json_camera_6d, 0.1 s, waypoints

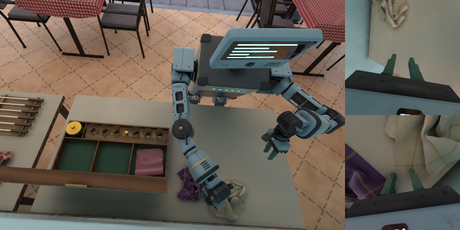R 187 433 931, -5 53 84, 63 67 -39, 37. L 465 189 877, -7 77 64, -6 -64 76, 34. Base. Camera 1022, 6 -50 -86
{"right": {"position": [0.187, 0.433, 0.931], "rotation": [0.774, -0.515, 0.369, 0.632, 0.671, -0.388], "gripper": 0.037}, "left": {"position": [0.465, 0.189, 0.877], "rotation": [-0.995, -0.017, -0.095, -0.062, -0.641, 0.765], "gripper": 0.034}, "base": [0.000, 0.000, 0.000]}

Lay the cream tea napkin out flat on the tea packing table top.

{"right": {"position": [0.186, 0.435, 0.934], "rotation": [0.774, -0.515, 0.368, 0.631, 0.670, -0.391], "gripper": 0.033}, "left": {"position": [0.465, 0.190, 0.876], "rotation": [-0.996, -0.026, -0.090, -0.053, -0.643, 0.764], "gripper": 0.034}, "base": [0.000, 0.000, 0.000]}
